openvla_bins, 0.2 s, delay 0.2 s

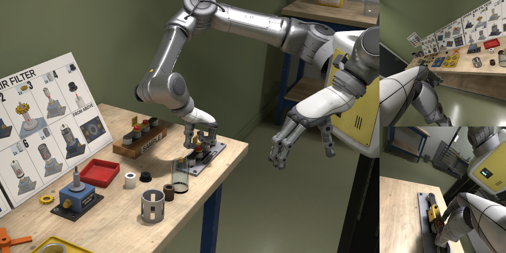R 26 62 1464, -6 90 44, 93 -11 36, 4, tips 17 36 122, 18 65 124, 7 47 75, -11 44 67. L 223 53 987, -6 90 44, 94 -11 34, 104, tips 9 10 133, 25 -112 135, 6 -113 135, -11 -113 131. Base. Camera 745, 6 -90 -44

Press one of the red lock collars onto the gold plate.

129 127 127 128 128 128 1 128 129 128 128 128 128 128 128 127 128 128 127 128 128 128 128 128 128 255 128 128 128 128 128 128 128 128 128 128 128 128 128 128 128
